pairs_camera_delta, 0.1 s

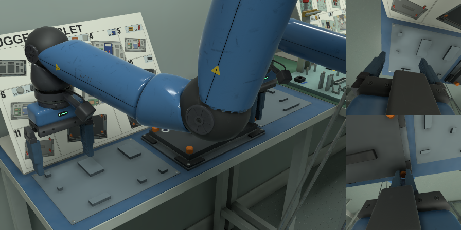R 201 0 962, 0 89 45, 78 -28 56, 15. L -215 85 760, 0 89 45, 78 -28 57, 94. Base. Camera 487, 0 -89 -45

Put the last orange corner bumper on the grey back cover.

R: position x=+0 y=+4 z=+2 rotation rx=+0.1 ry=+0.0 rz=+0.0 grip=-15 | L: position x=+0 y=+0 z=+0 | base forward=+0 left=+0 turn_left=+0.0
